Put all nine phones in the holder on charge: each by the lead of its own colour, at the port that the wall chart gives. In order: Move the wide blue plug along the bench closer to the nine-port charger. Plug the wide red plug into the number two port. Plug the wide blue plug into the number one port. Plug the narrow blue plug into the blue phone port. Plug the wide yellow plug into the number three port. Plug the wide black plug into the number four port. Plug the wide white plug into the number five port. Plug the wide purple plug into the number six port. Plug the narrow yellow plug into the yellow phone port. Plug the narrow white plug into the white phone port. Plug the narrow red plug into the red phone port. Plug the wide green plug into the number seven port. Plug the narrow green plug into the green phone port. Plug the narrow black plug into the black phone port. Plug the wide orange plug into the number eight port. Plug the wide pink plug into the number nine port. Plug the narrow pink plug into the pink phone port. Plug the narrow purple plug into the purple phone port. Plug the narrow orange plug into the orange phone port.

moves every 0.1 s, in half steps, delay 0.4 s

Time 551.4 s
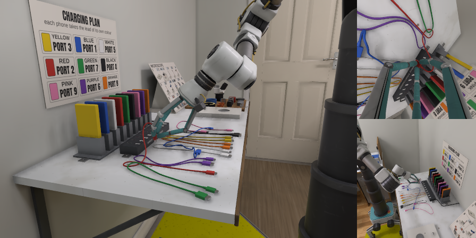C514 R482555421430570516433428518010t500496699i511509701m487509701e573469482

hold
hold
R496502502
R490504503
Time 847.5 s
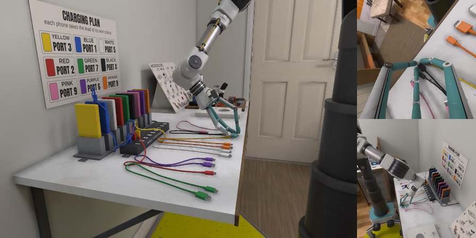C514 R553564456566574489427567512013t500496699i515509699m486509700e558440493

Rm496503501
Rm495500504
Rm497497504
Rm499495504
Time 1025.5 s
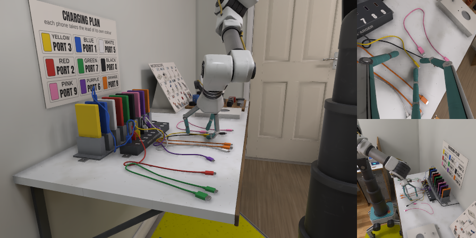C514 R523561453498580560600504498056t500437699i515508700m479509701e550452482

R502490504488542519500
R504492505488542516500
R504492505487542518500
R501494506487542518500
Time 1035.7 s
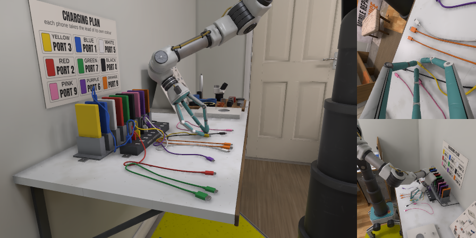C514 R524562455558578476428562531016t500496699i517510700m483510699e564461485

R499506494
R500504493
R500506493
R500506493
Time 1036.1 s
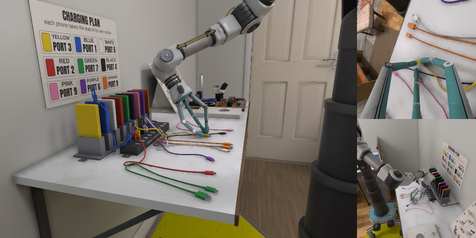C514 R523563456554581477426559532016t500496699i517510700m483510699e565461486

R500506493
R500504493
R502504494
R502504497
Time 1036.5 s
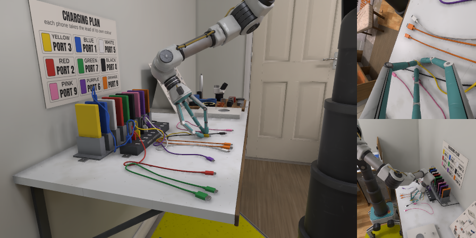C514 R523564454554581477426559531016t500496699i517510700m483510699e565461485

hold
hold
hold
Ri496498500m504498500
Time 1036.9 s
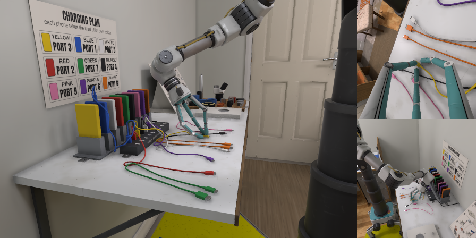C514 R523564453554581477426559531016t500496699i517510700m483510699e564462484

Ri493496500
Ri494497500
Ri499499500
Ri502501500
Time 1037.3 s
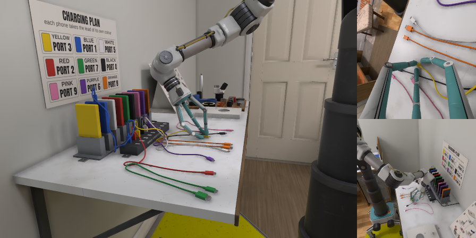C514 R523564453554581477426559532015t500496699i516509700m484509699e564462484

hold
hold
hold
hold
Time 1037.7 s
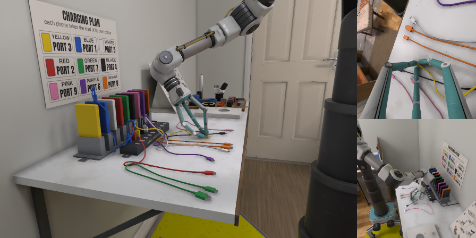C514 R523564453554581477426559532009t500496699i512507700m487508699e564462484

R502504501
R502506501
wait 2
Ri500501500
Ri500502500m500501501
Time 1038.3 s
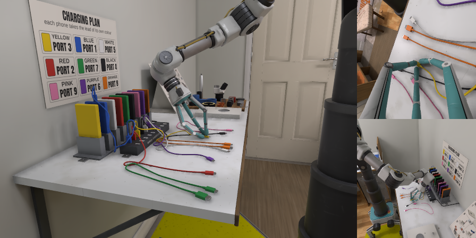C514 R522565453554581477426559532010t500496699i513507699m487507699e564462484

Ri500503500
Ri496500501m505499501
Ri494499501m506499501
Ri494499501m506499501
Ri493498500m508499499
Ri492498499m509499498
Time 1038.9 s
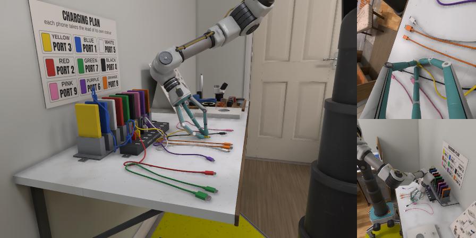C514 R522565453554581477426559532009t500496699i513507699m487507700e564462484

Ri491498497m508500497
Ri492501497m505502498
Ri494503498m504504498
Ri495504498m504505498
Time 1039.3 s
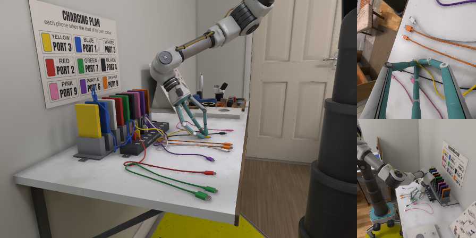C514 R522565453554581477426559532005t500496699i511505701m490505701e564462484

Ri495504498m504505498
Ri495504498m506504498
hold
hold
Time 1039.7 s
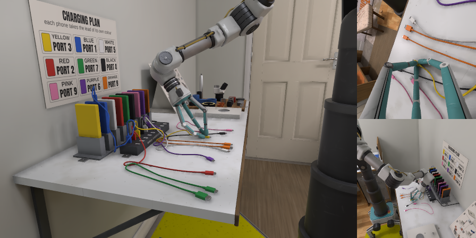C514 R523565453554581477426559531006t500496699i510506700m489507700e564462484

R499494502
R499484502
R496474502
R499474502
R499480502
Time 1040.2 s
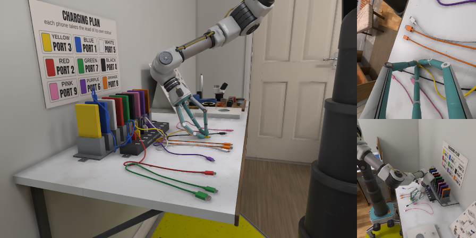C514 R523565453554581477426559531007t500496699i510508699m489508699e564462484

hold
hold
hold
hold
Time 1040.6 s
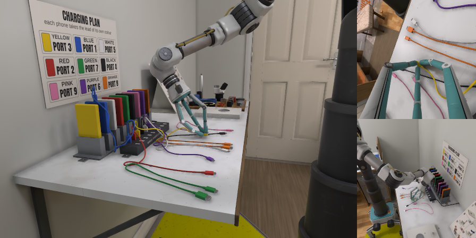C514 R522560453554581477426559532010t500496699i511510700m489510700e565460486

R505490514504500515500e522480527
R508476526510498530500
R510466537515498544500
R508464536515498546500
R502468531515498546500
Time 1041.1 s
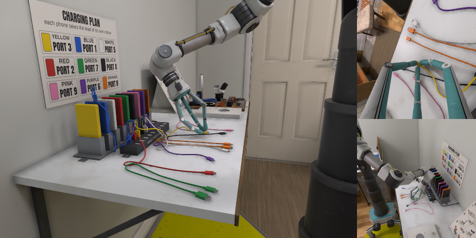C514 R522560453553582478425558532010t500496699i511510700m489510700e565460487

R494474525516498545500
R489478522516496545500
R484482518515496546500
R481484516515496546500
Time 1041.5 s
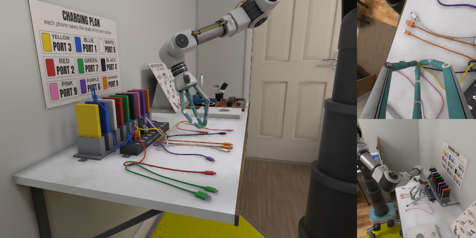C514 R521555459533593485414536535010t500496699i511510700m489511700e581451498

R479488512515498546500
R477490510515498546500
R474494508515498546500
R472498507515496546500
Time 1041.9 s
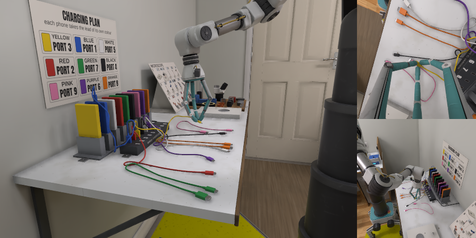C514 R516551464504600497406505535010t500496699i511510700m489511700e593447503

R471504506515496546500
R469512502515496546500
R467518500517498548500
R465526496517498548500e524546475
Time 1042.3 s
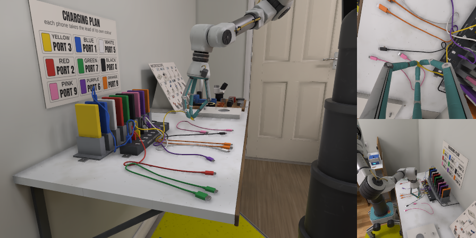C514 R511550466480598505408480533010t500496699i511510700m489511700e602446504

R462532494517496548500
R460540493516496545500
R462544491514496541500
R468542496510498527500
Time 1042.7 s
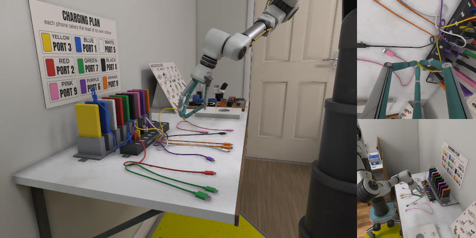C514 R503551468455588513416453529010t500496699i511510700m489511700e608451501

R474536501505498516500
R485524504
hold
hold
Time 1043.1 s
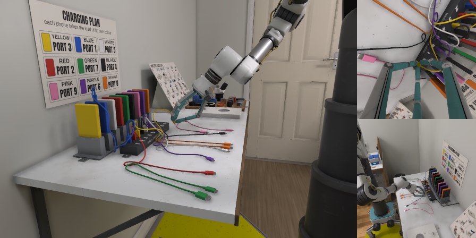C514 R494557467434572520431431521010t500496699i511510700m489511700e610462494

hold
R499502502500500513500
R495502504500500523500
R492504504499500522500
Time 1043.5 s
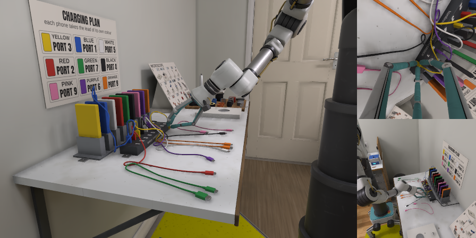C514 R492560467431570521433428520010t500496699i511510700m489511700e610465492

R488502506
R485500504e487504498
R486502505
R489500504
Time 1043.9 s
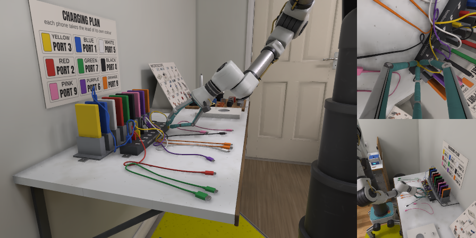C514 R491560468426564521439423520010t500496699i511510700m489511700e612467490

R492502504
hold
Ri497491499m502492500
Rt500501499i497487499m501489500
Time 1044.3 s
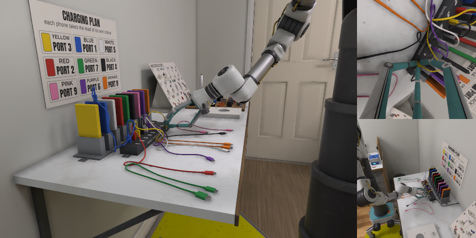C514 R488560469424562520442422521010t500496699i511511700m490510699e611468490

Rt500503499i498488500m500489501
Rt500505498i496493499m503493500
Rt500506498i495501499m505499499
Rt500507498i506504500m493503500
